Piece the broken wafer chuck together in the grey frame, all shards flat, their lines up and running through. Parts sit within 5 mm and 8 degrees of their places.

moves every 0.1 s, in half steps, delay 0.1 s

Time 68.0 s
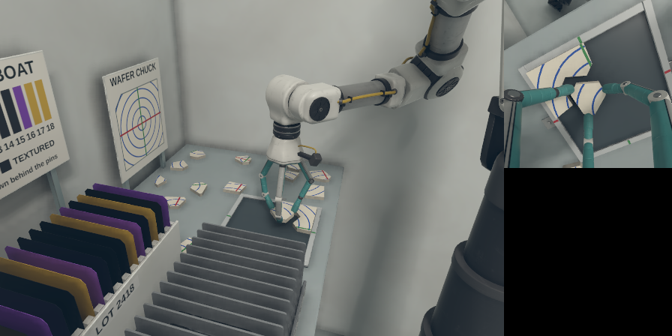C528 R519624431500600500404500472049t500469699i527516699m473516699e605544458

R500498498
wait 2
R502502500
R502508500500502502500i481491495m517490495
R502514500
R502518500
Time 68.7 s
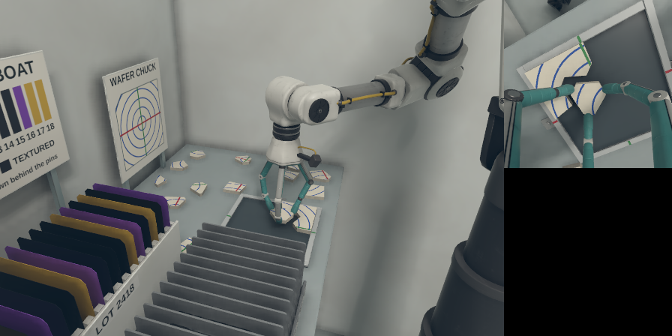C528 R519625431500600500404500472049t500469699i527516699m473516699e605544458

R502516500
R502512498
hold
hold
R502500498
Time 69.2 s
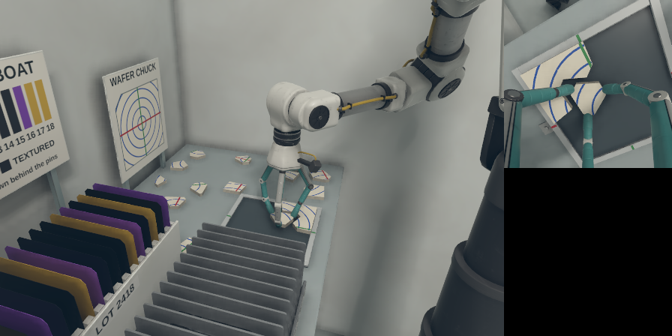C528 R519628431500600500404500473049t500469699i527516699m473515699e606545457

hold
Ri482490495m518492495
hold
Rt500509498i487492497m514494497
R500498498t500503499i495498499m504497499
Rt500499500i500501500m499500500
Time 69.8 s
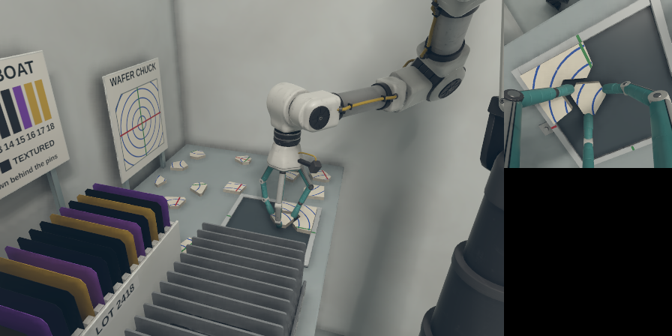C528 R519628431500600500404500473050t500469698i528516699m473516699e606545457

Rt500499500i501501500m499500500
Rt500498500i501501500m499501500
Rt500498500i502501500m498501500
Rt500498500m498501500
Ri502501500m498501500
R502496498t500498500
R502486498t500498501e502500498
R500476500502500500500i501500500
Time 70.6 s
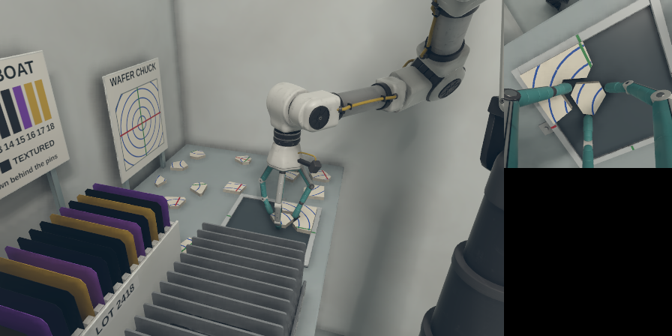C528 R519628431500600500404500473059t500465699i531518699m469518699e606545457

R491474506510500496500
R482478513519500495500
R475484518527500494500
R473490521531500491500
R480502515523500494500m499501500
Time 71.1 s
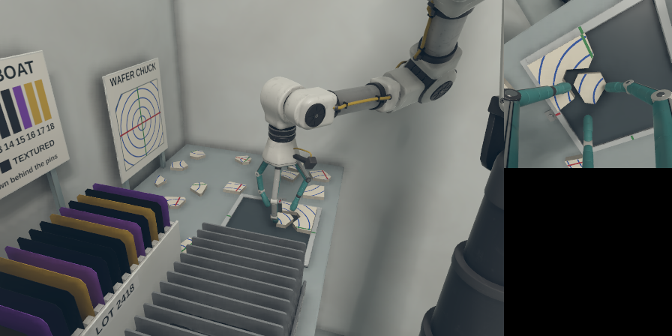C528 R517624434502600508404504473060t500463699i532518699m469518699e602546457

R489512510
R499514504506500499500
R507508505
R515502504
R521500507
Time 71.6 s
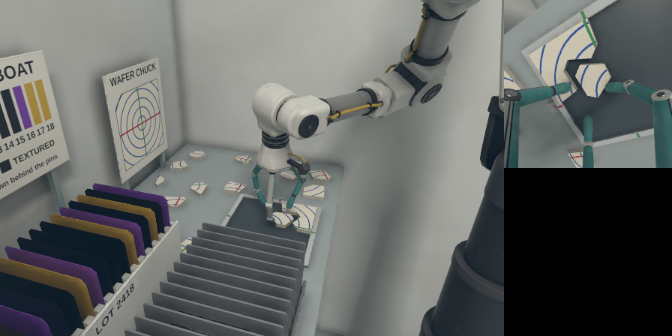C528 R515626437505598518404509474060t500463699i532518699m468519699e596548457

R524498508
R524498508
R519498505
R514500502
R508498501
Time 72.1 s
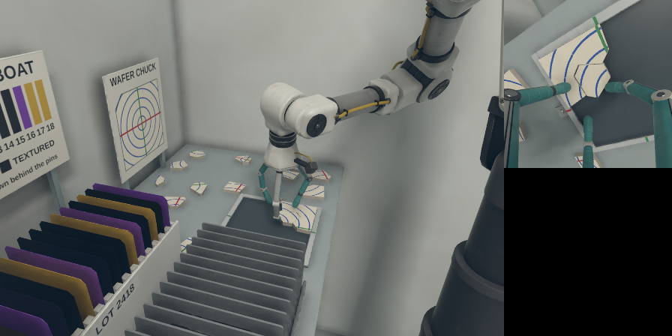C528 R519626439504598518404509474060t500463699i532518699m468519699e600546458

hold
R502498500
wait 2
R498484498500504500500t500494500i506502500m495503500
R501472504498510502500
R517466532497524505500i506502500
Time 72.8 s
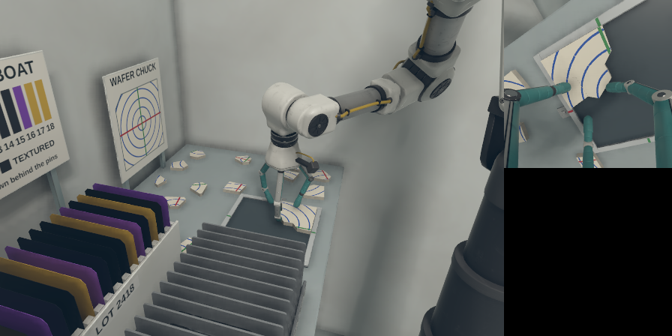C528 R520626439504598518404509474061t500463699i532520699m468519699e601546458

R541470564495540507500i501501500
R559480592493550509500i499500500
R572488606494556511500
R577494613494558511500
R579496615493560509500
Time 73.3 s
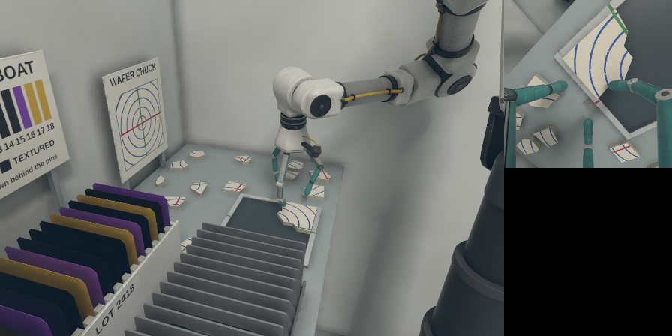C528 R525621449504599513400505495072t500458699i537522699m463521699e614542456

R582496616493560507500
R581496614491560508500
R579496615491560508500
R576498609493558505500
R571502598492552503500
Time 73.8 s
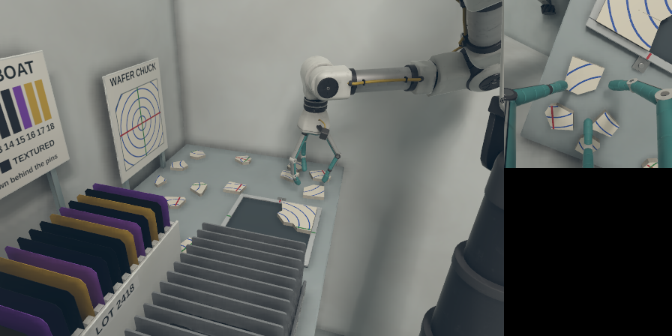C528 R542621473502600505408500539072t500458699i537521699m463521699e630537449

R558506582494544503500
R539512554496532503500
R523516531498522500500
R510512513
hold
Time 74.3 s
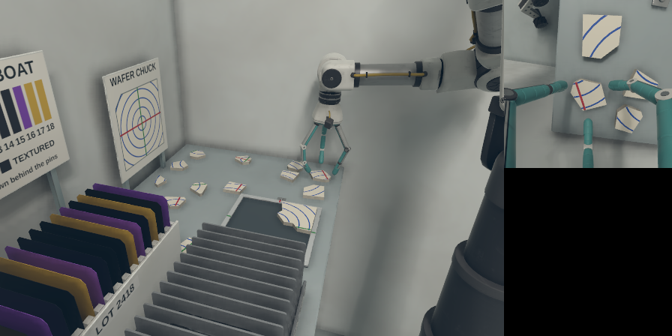C528 R553623488500600500423500564072t500458699i537521699m463521699e634536445

hold
hold
hold
R497504496
R497512496
R497522496
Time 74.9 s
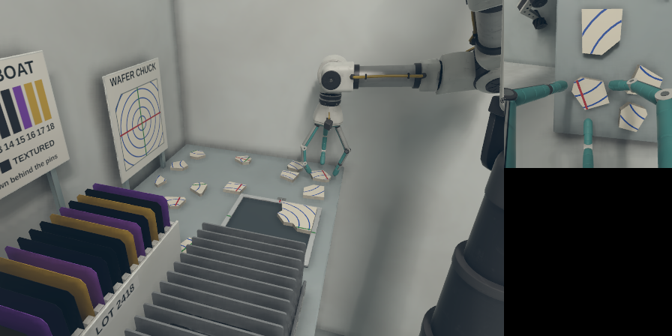C528 R554624489501600500424500565072t500458699i537521699m463521699e633537445

R497526496
R498524498500500502500
R500518498
hold
hold
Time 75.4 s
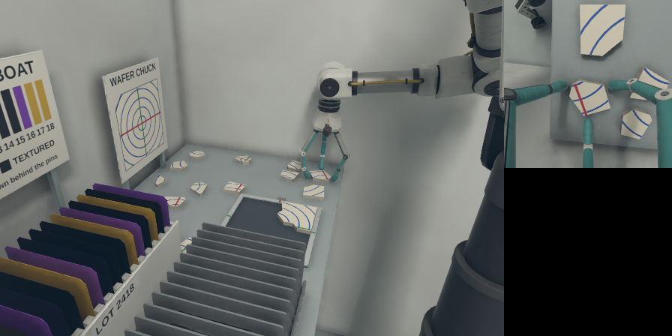C528 R554629489500600500424500565072t500458699i537521699m463521699e632538444

hold
hold
Rt500503500i498499500m502499500
Rt500505500i496498500m504497500
Rt500505500i496498500
Rt500505500i496498500m504498500
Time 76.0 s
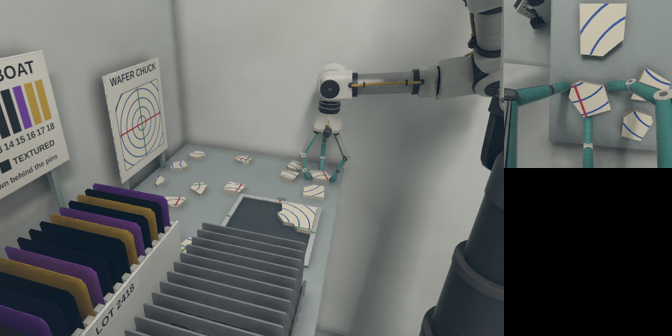C528 R553629489500600500424500565065t500462699i534520699m466520699e632539444

Rt500505500i496497500m504498500
Rt500505500i496497500
Rt500501500i500499500m499500500
Rt500505499i494496499m506496499
Rt500511497i487492497m513492497
Rt500515496i482489495m518489495
R500496498m517490496
